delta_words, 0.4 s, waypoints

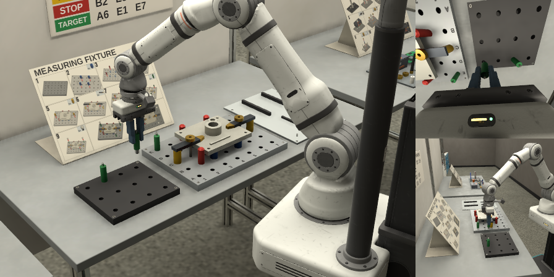R -206 819 1501, 0 100 -1, -75 0 -66, 17. Camera 949, 0 48 88, 100 0 0

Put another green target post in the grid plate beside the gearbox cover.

R right 147 up 24 away 53 tipaway 0 close 17
